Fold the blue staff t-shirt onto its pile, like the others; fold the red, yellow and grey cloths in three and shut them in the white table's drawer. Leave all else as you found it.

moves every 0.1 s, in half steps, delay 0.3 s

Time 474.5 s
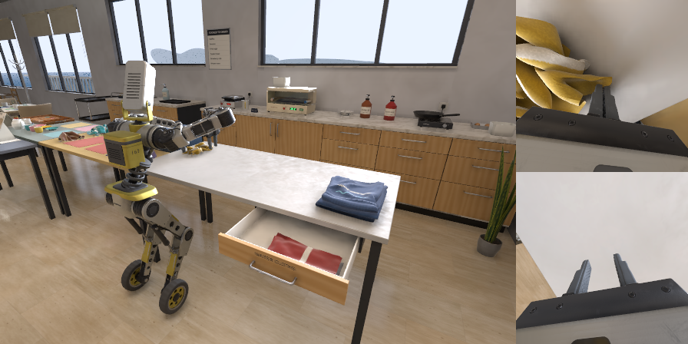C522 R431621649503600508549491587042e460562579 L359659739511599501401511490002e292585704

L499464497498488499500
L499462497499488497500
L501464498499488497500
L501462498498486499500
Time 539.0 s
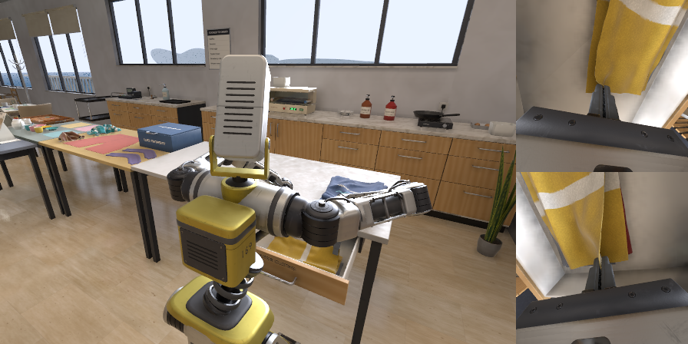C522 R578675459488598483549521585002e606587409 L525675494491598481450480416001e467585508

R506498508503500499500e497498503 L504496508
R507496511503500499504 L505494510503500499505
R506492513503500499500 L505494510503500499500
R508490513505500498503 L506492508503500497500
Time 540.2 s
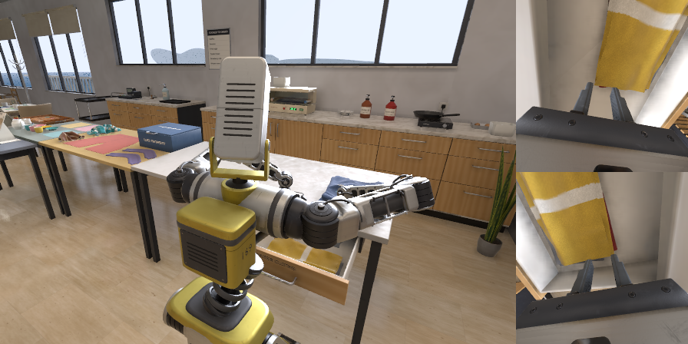C522 R581667465493599492550510586033e606582407 L527667498497600491449490414032e465579508

R496446494506500496500 L494444492505500498500
R494442492505500498503 L493442489505500498503
R493436489505500498500 L492436487506500496500
R491432484506500496500 L491432484506500496500
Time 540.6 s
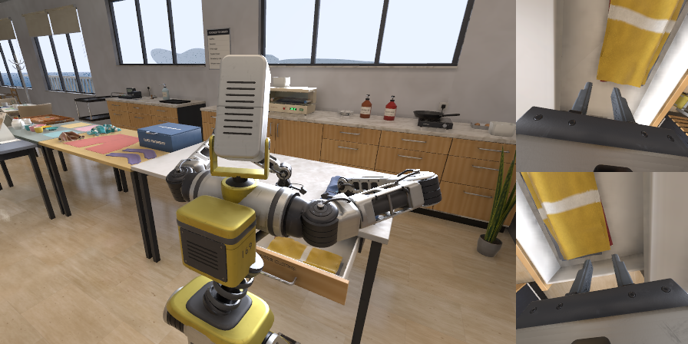C522 R581656465497600498550503586036e607576403 L527656498500600497449497414035e463570507

R490428481506500496500 L490428481505500498500
R490428480505500498500 L488428479505500498503
R488430479505500498500 L486430478505500498500
R488434481505500498503e495474473 L488434479505500498500
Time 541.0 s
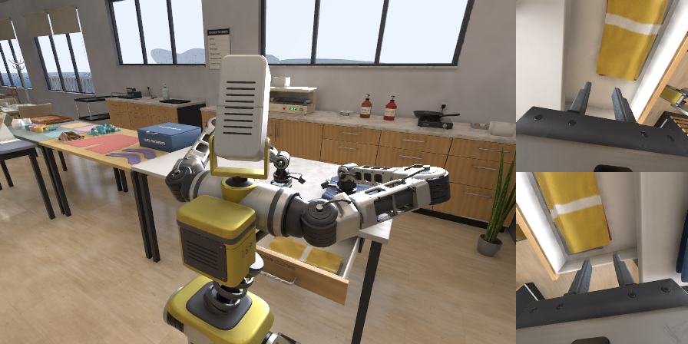C522 R580642463500600503550498586039e607571397 L525642495503600501449503414038e457561505

R491446484e495476479 L491446482504500499500
R494462487503500499500 L493462489
R496482494 L498482495500500500500
hold
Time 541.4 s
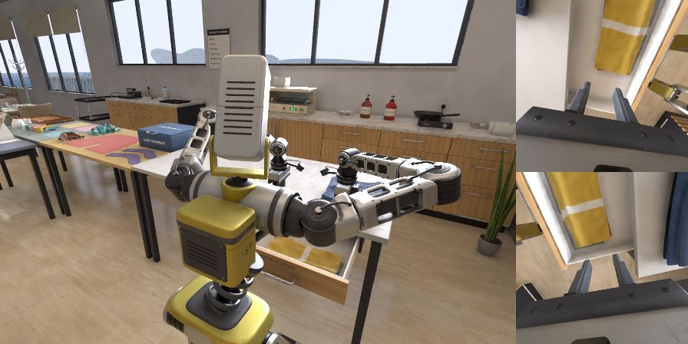C522 R577626458502600507550492586040e607566389 L523626490506600505449508414041e452552502

L500500500
hold
hold
hold
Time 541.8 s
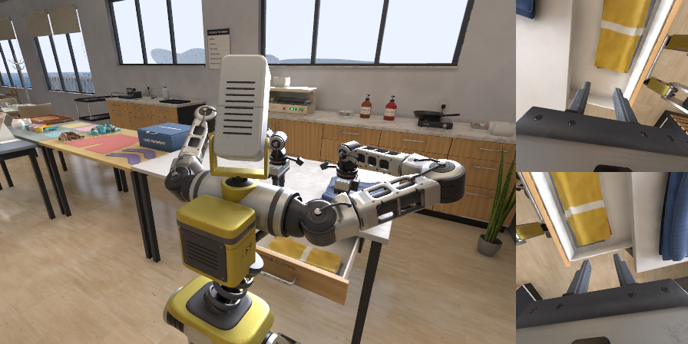C522 R576621457503600509550491586042e607564387 L522621489506600507449509414041e450550501

B495500500
B484500500
R499498497 B469500500
B456500500
B448500501
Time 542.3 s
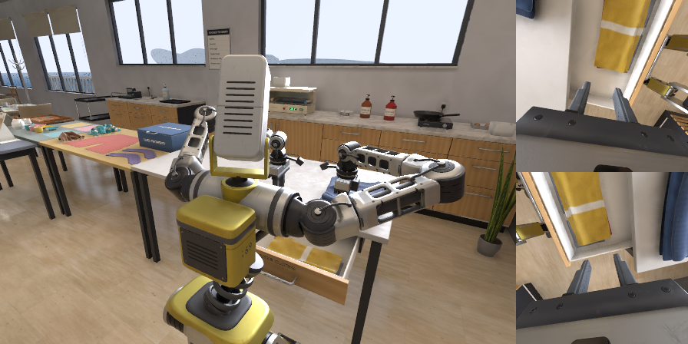C522 R576621456503600508550491586042e606564387 L522621488506600506449508414041e450550500

B447500501
B452500501
B463500500
B477500500
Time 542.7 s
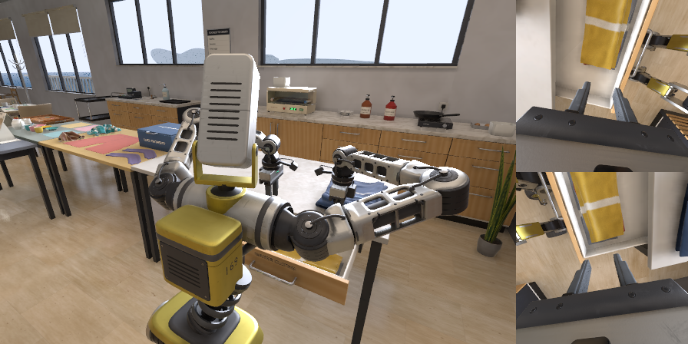C522 R567621441503600508550491586042e597564372 L512621473506600506449508414041e441550485

hold
hold
R489514502503500499497 L498500506 B500500500
R475526498505500498490 L494494504
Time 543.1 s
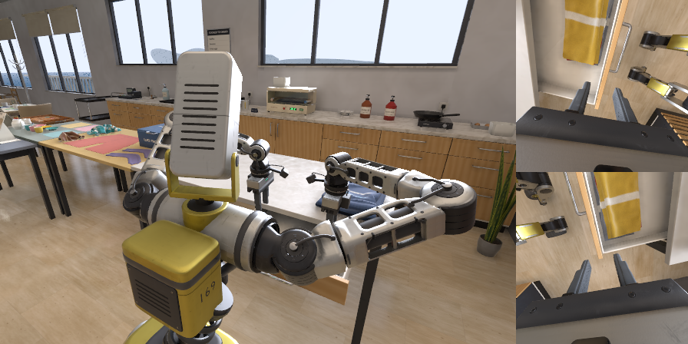C522 R558621426503600509550491586042e589564357 L503621458506600507450509414041e432550470

R461536495508500494493 L490490505
R456546499509500493496 L490492511
R456550499509500493500 L489492513
R456548497510500495495 L488490509
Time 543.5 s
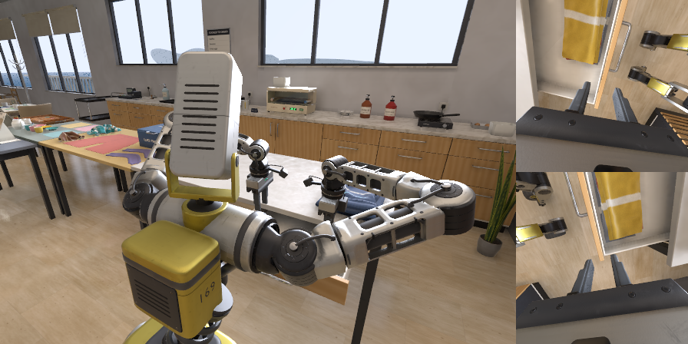C522 R555624426504599511550489586032e589564357 L503621458506600507450508414041e431550470

R458546498510500495500 L489490507
R460544501511500493494e490500545 L490492509
R463544502511502493500e487502548 L492494510
R467544503511502493495e488510551 L493494508
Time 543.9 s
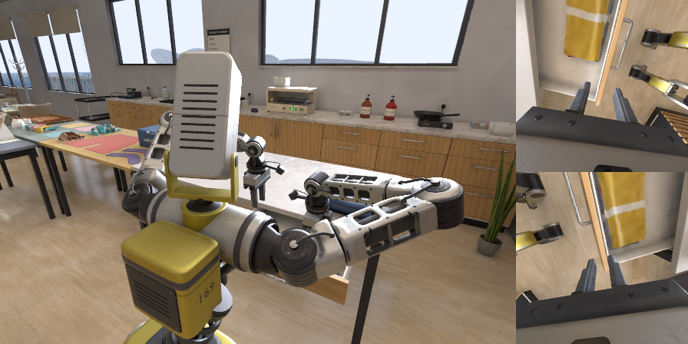C522 R545635425509598518549480585023e588566364 L500619461506600506450508414041e428549470

R473544505510500495500e484514552 L494494506
R478542509510500495500e485522550 L494494504
R480542510508500494500e485526550 L494494504
R480540510508500494497 L496494505
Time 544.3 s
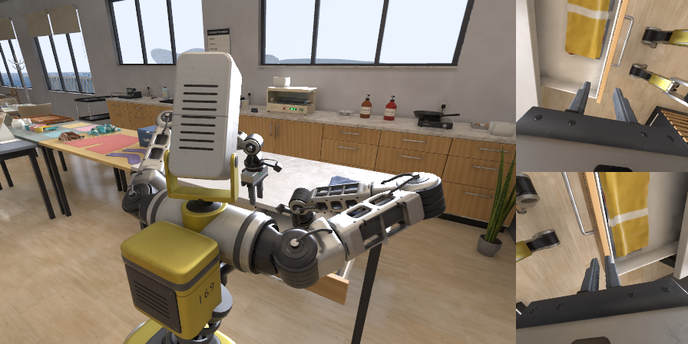C522 R537645426515596525549471582012e586567375 L499617462506600506450508414041e425549470

R482538509508500494500 L496496505
R482538509508500496500 L497496503
R484538509508500496500 L497496503
R484538509508500494500 L499496504
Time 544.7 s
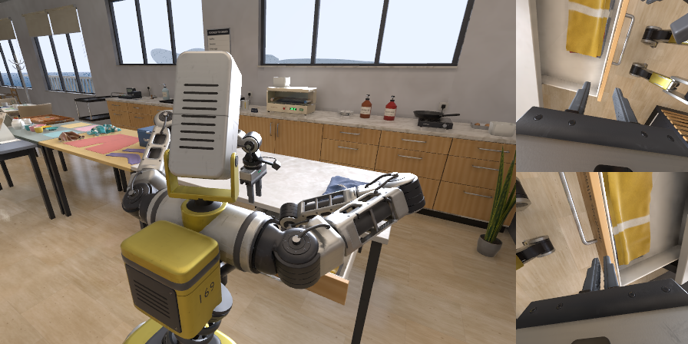C522 R532654428519593532547463580008e582572386 L497616463506600506450508414041e424549470

R486538510510500495500 L499496504
R487536508510500497503 L497496503
R488536509508500496503 L497496501
R488534509508500494492 L497498501
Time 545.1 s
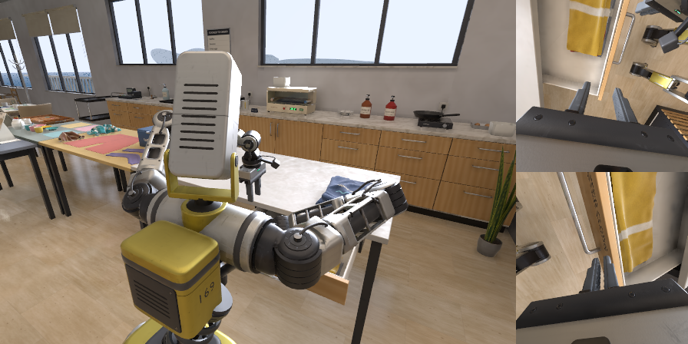C522 R528663430522590537546456578008e578580395 L497615464506600506450508414041e423549470

R492532506508500496500e479524524 L499498502
R494526504506500496500e483522517
R495520502503498497500e490520509 L500498500
R497514503503498499500
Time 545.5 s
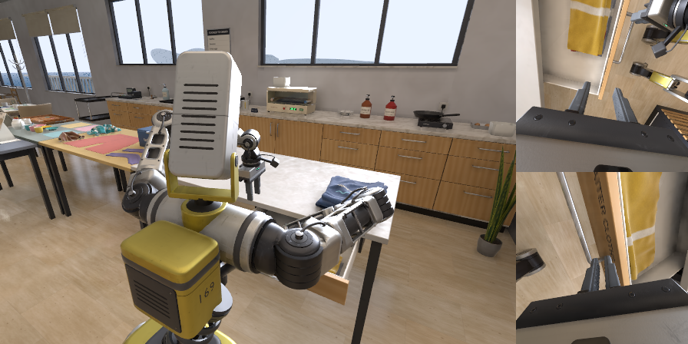C522 R526671432525586543544450574009e574588401 L496614465506600506450508414041e422549470

R499508502503500499500
R500502500
hold
hold
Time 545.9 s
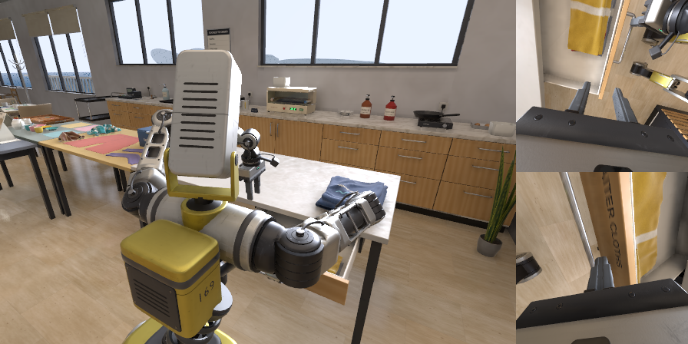C522 R525676433527584546543446573000e572592403 L496614465506600506450508414041e422548470

R501500503
R504500506
R507500511
R508500513
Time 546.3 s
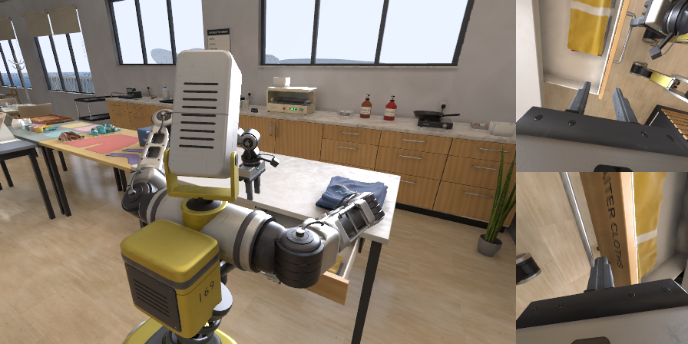C522 R525676433527584547542446572000e572593404 L496614465506600506450508414041e422549470

R509500516
R509500516
R509500516
R509500516
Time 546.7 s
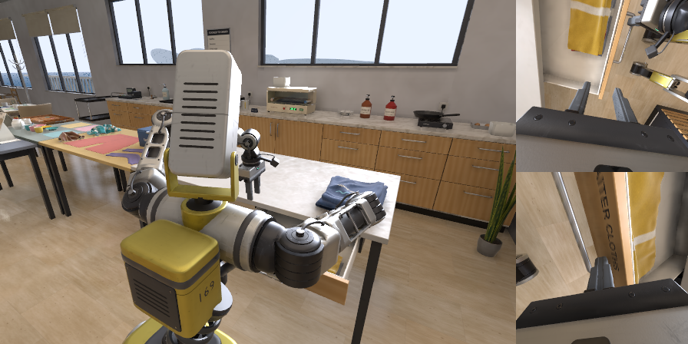C522 R526676435527584547542446573000e572592403 L496614465506600506450508414041e422549470

R509500516
R514500522503500499500
R515500524
R515500524
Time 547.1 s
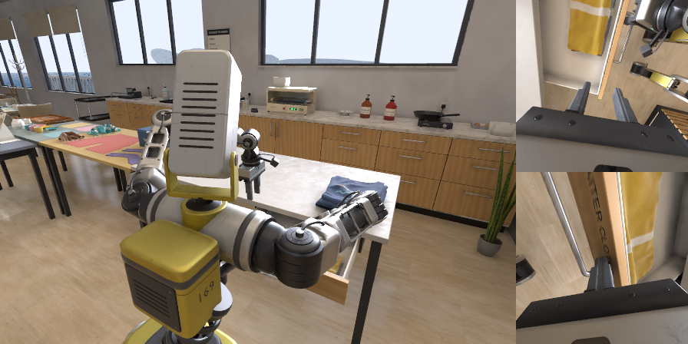C522 R528676438527584546543446573000e573591402 L496614465506600507450509414041e422549470

R516500527503500499500
R516500527
R516500527505500498500
R516500527
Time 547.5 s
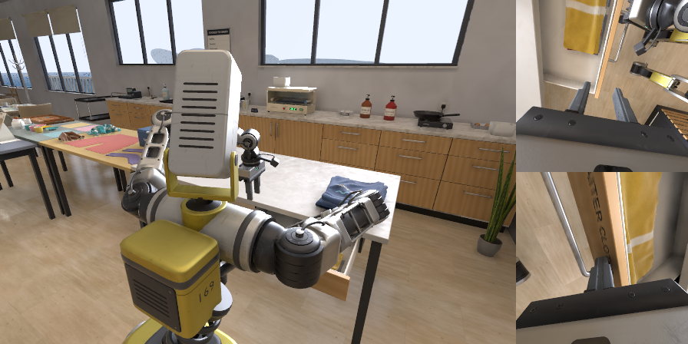C522 R530676442527584547542446573000e574590402 L496614465506600507450509414041e422549470

R516498527e497494503
R517498529503502497500e497494503
R517500529505500498500e497494503
R517498529505500498500e503496499
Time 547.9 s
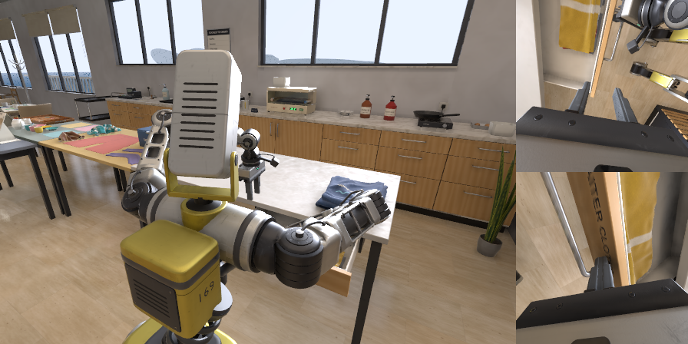C522 R533676447528583548542444572000e574590401 L496614465506600507450508414041e422549470

R517498529e500498500
R518498532505500498500
R518498532
R517498531505500498500
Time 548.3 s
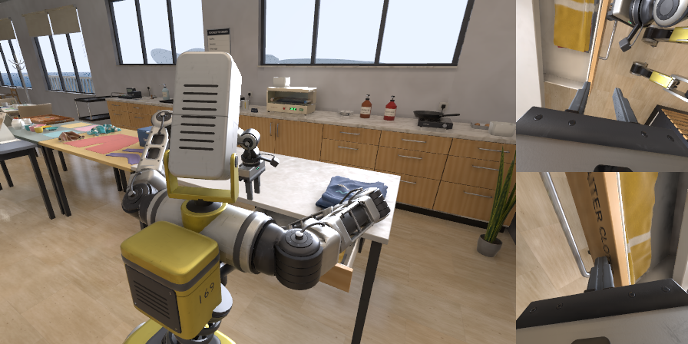C522 R536676452529582549542443571000e574588402 L496614465506600507450509414041e422549470

R518498532
R518498532503500497500
R518498532505500498500
R518498532505500498500
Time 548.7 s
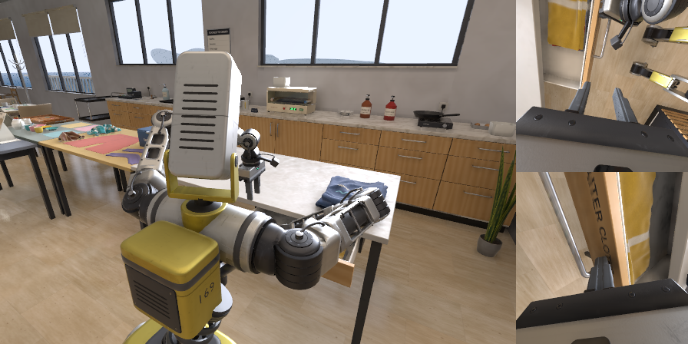C522 R539676458530581551541441569000e573588402 L496614465506600507450508414041e422549470

R517498531
R517498529503500497500
R513498524
R510498519
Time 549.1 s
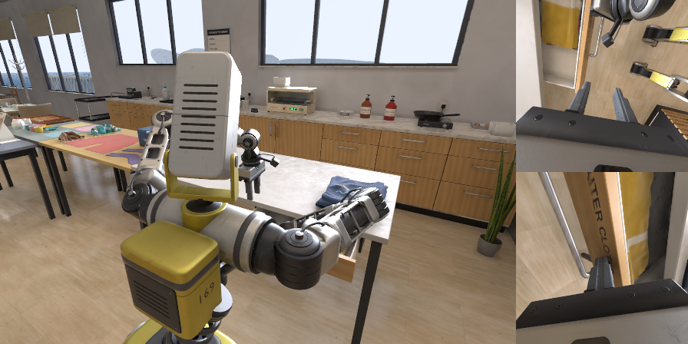C522 R543676463531580552540439568000e573589402 L496614465506600507450508414041e422549470

R506498513
hold
hold
R506498513503500499500e497498503
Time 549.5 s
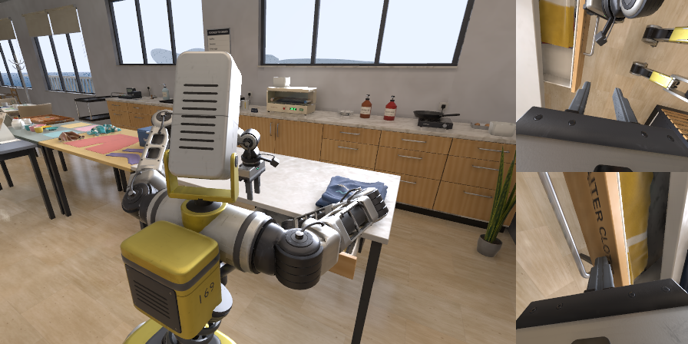C522 R545676467531579553540439568000e573589402 L496614465506600507450508414041e422549470

R512498521e494498506
R515498529505500498500e496498505
R518500532e494502506
R518500534
R518500534503498499500
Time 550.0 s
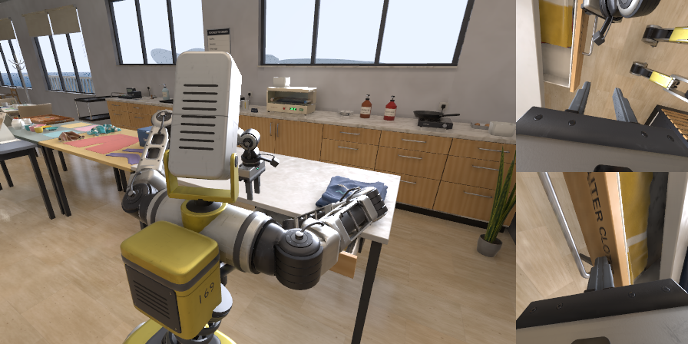C522 R546676469532579553540438568000e572589403 L496614465506600507450508414041e422549470

R518500532505498498500
R517500531505500498500
R517500531
R515498531503500499500
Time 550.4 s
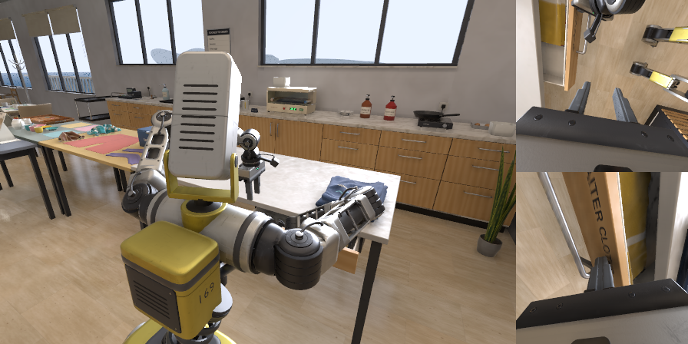C522 R550676475532578554539437567000e571589404 L496614465506600507450508414041e422549470

R513500528505500498500
R513498528
R514498526
R514498526503498499500
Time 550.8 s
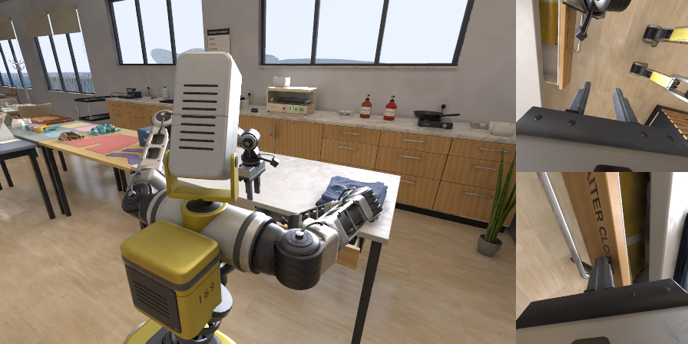C522 R553676481533576556539435566000e570590405 L496614465506600507450508414041e422549470

R512498526505498498500
R512498526505500498500
R512498526
R511498523503500497500e488500511
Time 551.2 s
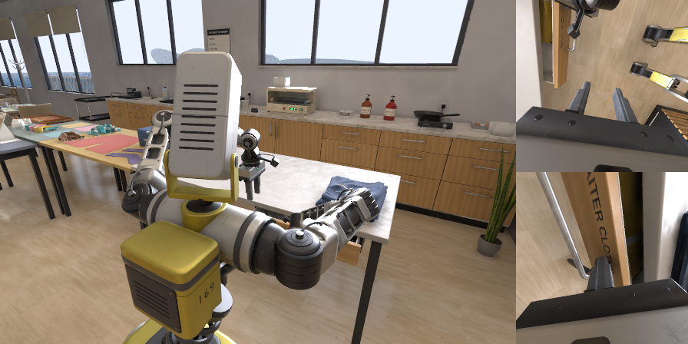C522 R556676485533575557538434565000e569591406 L496614465506600507450508414041e422549470

R510498520
R510498520504498499500
R510498520
R510498520503500499500
